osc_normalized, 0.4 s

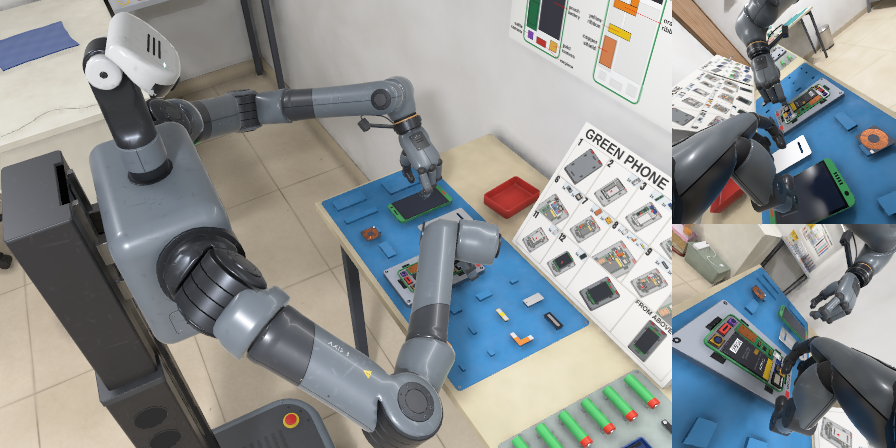R 566 -91 44, 26 1 -97, 16 99 5, 18, tips 17 23 108, 26 70 109, 6 44 75, -13 40 67. L 583 124 86, 0 0 -100, -11 99 0, 22, tips 17 -19 108, 26 -73 110, 6 -44 75, -13 -40 67. Base. Camera 71 -787 981, 23 69 -69, 91 -41 -11

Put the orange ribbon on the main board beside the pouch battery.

[0.014, -0.656, -0.007, 0.006, 0.014, 0.000, 0.62, 0.000, 0.000, 0.000, 0.000, 0.000, 0.000, 0.000, 0.000, 0.000, 0.000, 0.000, 0.000, 0.000, 0.000, 0.000, 0.000, 0.000, 0.000, 0.53, 0.000, 0.000, 0.000, 0.000, 0.000, 0.000, 0.000, 0.000, 0.000, 0.000, 0.000, 0.000, 0.000, 0.000, 0.000]
